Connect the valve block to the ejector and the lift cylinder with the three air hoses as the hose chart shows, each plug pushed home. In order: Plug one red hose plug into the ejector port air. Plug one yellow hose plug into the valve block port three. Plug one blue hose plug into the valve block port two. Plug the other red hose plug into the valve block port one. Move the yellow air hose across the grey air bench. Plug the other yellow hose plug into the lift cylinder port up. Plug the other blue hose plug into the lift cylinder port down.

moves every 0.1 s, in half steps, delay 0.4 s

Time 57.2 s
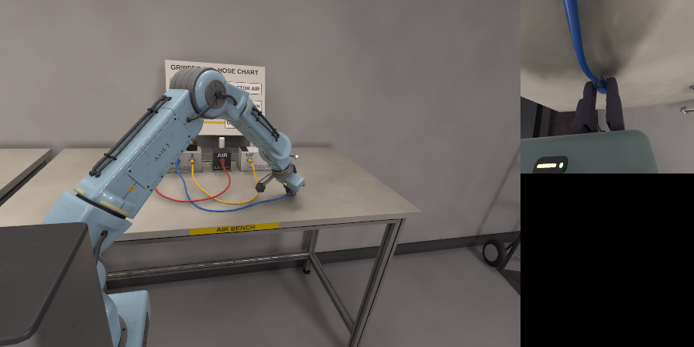C524 R537614465538588528436503576014e471525400

R486500562492448477500
R486500562493448474500
R486502562493448474500
R485504560492448477500
R486504558493452479500
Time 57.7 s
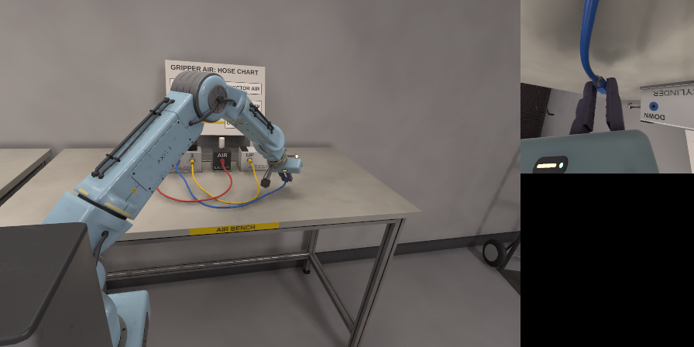C524 R534610481540583540411525538014e472528402

R486504551496464484500
R490504540497478490500
R494504522498490496500
hold
hold
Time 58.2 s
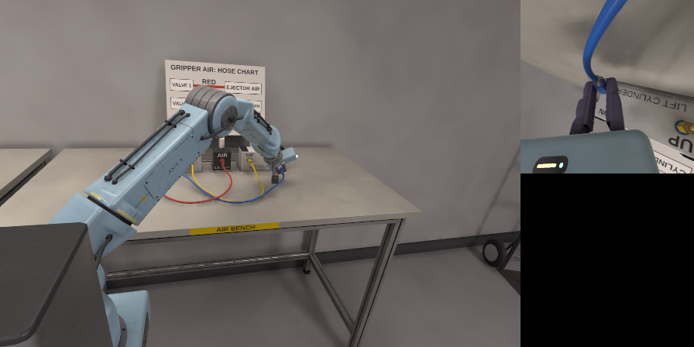C524 R530610498535578552412546490014e478537405

hold
hold
hold
hold
hold
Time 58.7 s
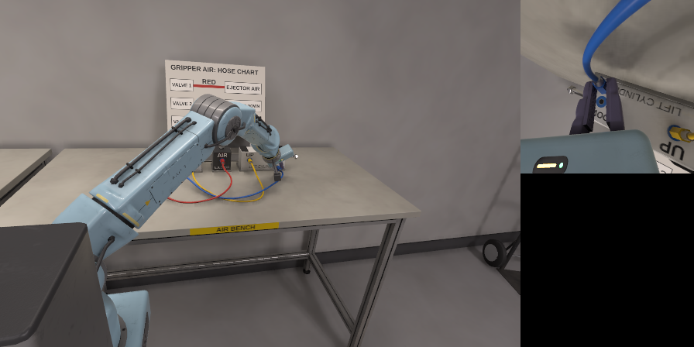C524 R528611503533577554415550481014e479541407

R505494509502498499500
R507486517
R508486519500498500500
R504486520
R503492521500498500500
R499494519
R498498517
R496498518
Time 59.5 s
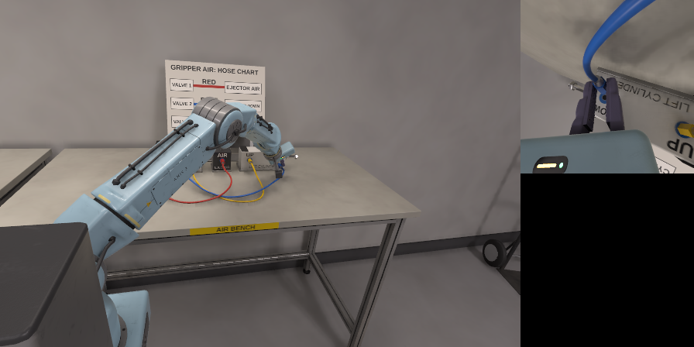C524 R529609506533577555416550480014e480543408

R495500521
R495500521
R494500526
R495500525
R496502522
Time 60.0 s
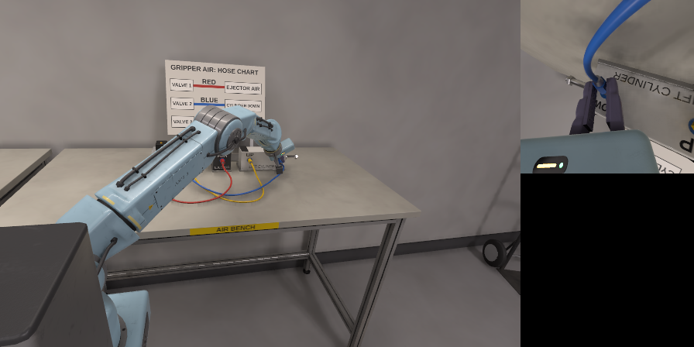C524 R529607511532577555416550479014e480548411

hold
hold
R500500504
R503500496
R502500495
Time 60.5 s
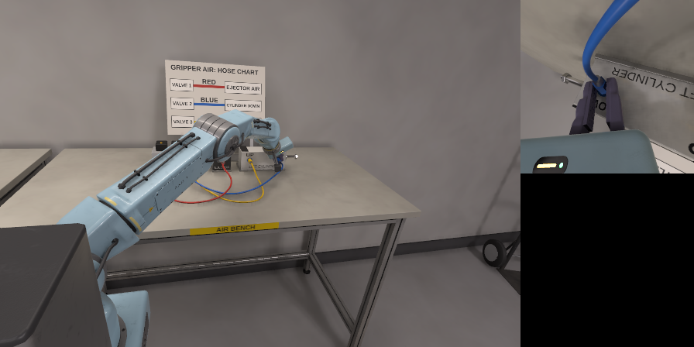C524 R528607514532578554416550479014e478553414

hold
hold
R499502498500500500511
R496502500
hold
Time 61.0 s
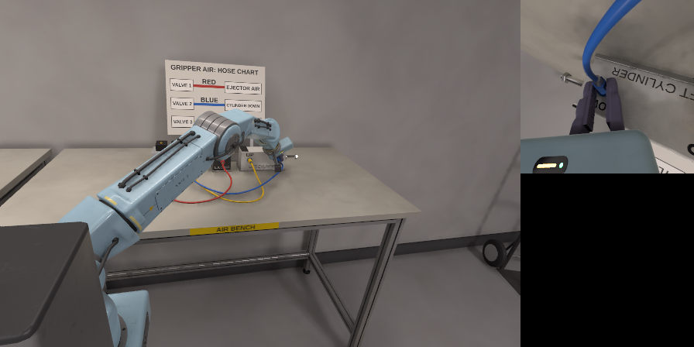C524 R528607514532577555416550479014e479552413

hold
hold
hold
hold
R494476476
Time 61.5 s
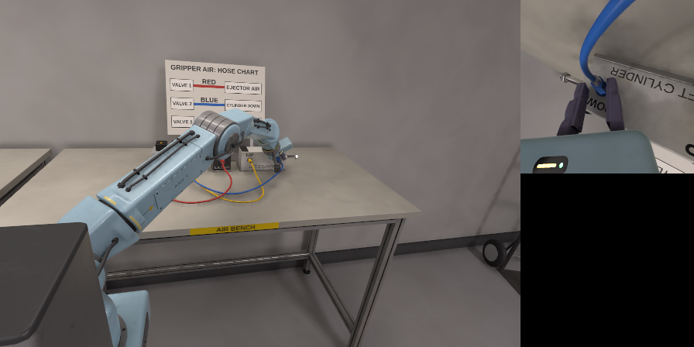C524 R528607514532577555416550479025e478552413

R491450450
R499422430
R510420426
R523414426
R533418430
R531434444
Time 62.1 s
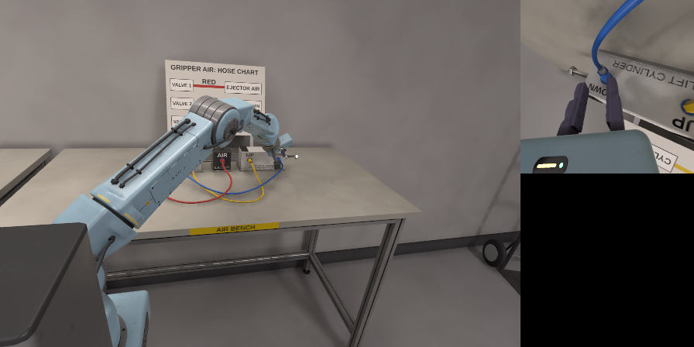C524 R527600507532577556416550479025e478542409

R524452460
R512474480
hold
hold
hold
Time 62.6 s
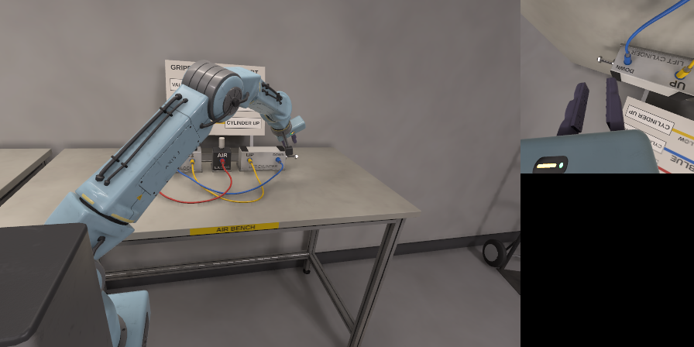C524 R534580489532577555416550480025e480523391

hold
hold
hold
hold
hold
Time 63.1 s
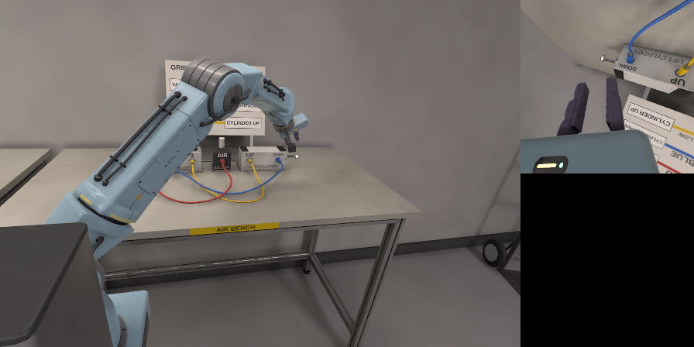C524 R534577487532577555416550479025e480521389

hold
hold
hold
hold
hold
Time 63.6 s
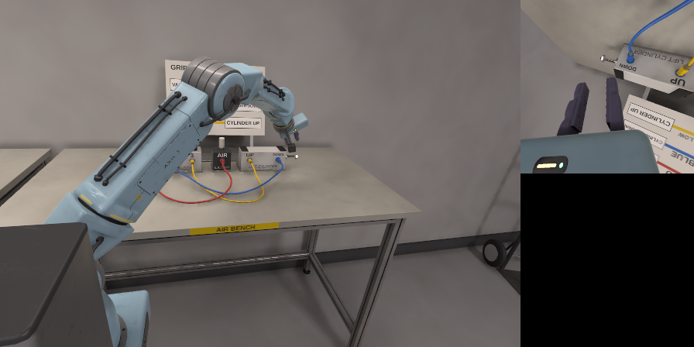C524 R534578488532577555416550479025e481521389

done
